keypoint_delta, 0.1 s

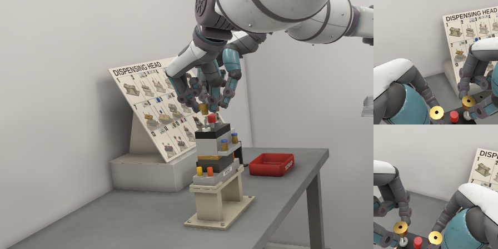R 50 147 1052, -19 92 -35, -88 0 48, 8, tips 21 38 152, 24 77 154, 9 56 78. L 19 144 984, 19 91 37, 88 1 -47, 8, tips 22 -38 153, 24 -77 154, 9 -55 79. Camera 404, -2 18 98, 99 11 0

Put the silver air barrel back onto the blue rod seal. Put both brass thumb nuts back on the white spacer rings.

R500500500493499505507499497t501511497i502490497m500500500 L500502500493499504507499496t501490497i501511497m500500500
